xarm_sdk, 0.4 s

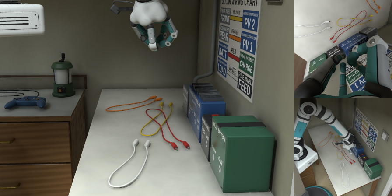R 450 -193 325, 34 27 -90, 93 -24 28, 11, tips 0 0 146, 26 -8 108, 12 16 132, -12 16 131, -25 -8 109. Base. Camera -28 -1052 456, 45 85 -28, 89 -46 0
arm.set_servo_cartesian([450.3, -193.3, 324.9, 162.7, -19.3, 81.2])
arm.set_gripper_position(58)
arm.move_thumb(0.0, -0.2, 146.2)
arm.move_index(25.6, -8.0, 108.0)
arm.move_middle(11.8, 16.2, 131.6)
arm.move_ring(-11.7, 16.0, 131.3)
arm.move_little(-25.4, -8.5, 108.7)
base.move(0.0, 0.0, 0.0)

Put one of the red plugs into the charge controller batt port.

arm.set_servo_cartesian([449.4, -193.8, 322.7, 163.0, -18.8, 80.8])
arm.set_gripper_position(97)
arm.move_thumb(0.0, 0.4, 146.1)
arm.move_index(25.7, -8.1, 107.9)
arm.move_middle(15.2, 21.0, 139.4)
arm.move_ring(-15.0, 20.8, 139.0)
arm.move_little(-24.7, -8.2, 108.7)
base.move(-0.1, 0.0, 0.0)
